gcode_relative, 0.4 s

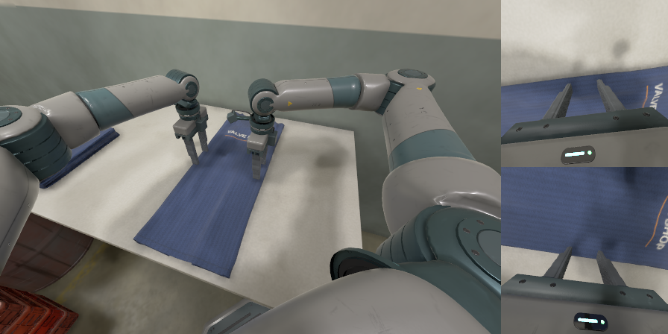R 502 -275 863, 0 0 -100, 69 -72 0, 62. L 666 -114 862, 0 1 -100, 69 -72 0, 62. Base. Head -28 47. Camera 126 -40 1346, 60 -32 -73, -47 -88 0

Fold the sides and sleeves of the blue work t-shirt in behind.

T1 G91 G1 X-0.6 Y-1.0 Z-14.2
T2 G91 G1 X0.3 Y0.0 Z-13.5
